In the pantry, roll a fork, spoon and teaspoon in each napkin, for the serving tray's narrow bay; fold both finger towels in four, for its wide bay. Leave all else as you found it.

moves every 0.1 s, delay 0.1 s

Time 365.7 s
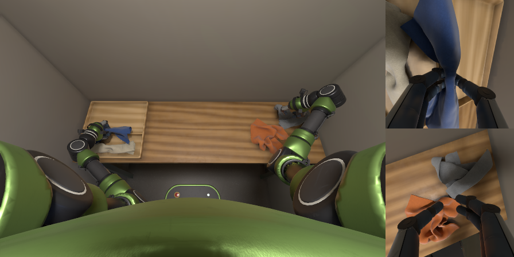C566 R631693358517598514595487473023t500479646i512519647m488519647e583645280 L385708342500589546512454588000t500509643i512496644m488497646e449654245 E500566

L501481514505500500500
L501481519506500500500
L501485523507500500500
L500491526507500500500
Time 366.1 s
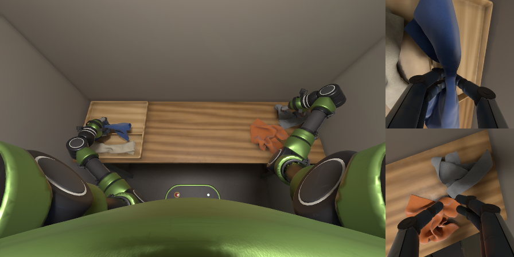C566 R631693358517598514595487473023t500479646i512519647m488519647e583645280 L386704346500586550512450586000t500509643i512496644m488497646e448654246 E500566

L500497527507500500500
L499501524506500500500
L499501519505500500500
L498501511
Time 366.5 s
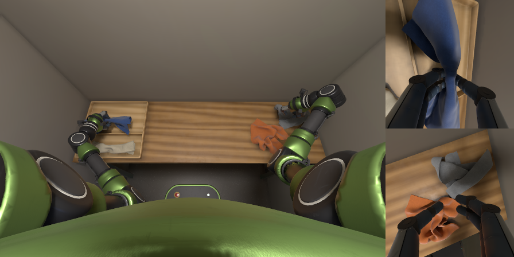C566 R631694358517598514595487473023t500479646i512519647m488519647e583645280 L386702354500583556513444582000t500509643i512496644m488497646e445654248 E500566

L499500505
hold
hold
hold
